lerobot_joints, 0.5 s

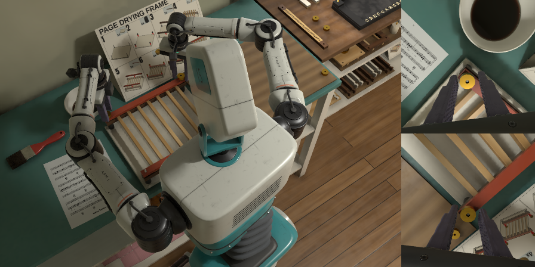R joints 95 38 -99 76 -85 85 -84, 558 -252 107, 1 0 -100, 86 51 0, 38. L joints 87 3 -82 45 82 -93 84, 599 55 108, 0 0 -100, 68 -73 0, 38. Torso joints 344. Base. Camera -356 416 1438, 42 -35 -84, -66 -75 -2
{"right_j1.pos": 95.3, "right_j2.pos": 38.1, "right_j3.pos": -99.5, "right_j4.pos": 75.7, "right_j5.pos": -84.5, "right_j6.pos": 84.8, "right_j7.pos": -83.9, "right_grip.pos": 30, "left_j1.pos": 86.8, "left_j2.pos": 2.9, "left_j3.pos": -82.5, "left_j4.pos": 44.7, "left_j5.pos": 82.3, "left_j6.pos": -92.9, "left_j7.pos": 84.2, "left_grip.pos": 30, "t1.pos": 344.0, "forward.pos": 0.0, "left.pos": 0.0, "turn_left.pos": 0.0}

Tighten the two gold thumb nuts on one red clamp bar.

{"right_j1.pos": 95.8, "right_j2.pos": 37.9, "right_j3.pos": -99.4, "right_j4.pos": 75.9, "right_j5.pos": -84.7, "right_j6.pos": 85.4, "right_j7.pos": -146.1, "right_grip.pos": 30, "left_j1.pos": 86.7, "left_j2.pos": 2.5, "left_j3.pos": -80.6, "left_j4.pos": 44.0, "left_j5.pos": 81.0, "left_j6.pos": -94.2, "left_j7.pos": 146.8, "left_grip.pos": 30, "t1.pos": 338.2, "forward.pos": 0.0, "left.pos": 0.0, "turn_left.pos": 0.0}
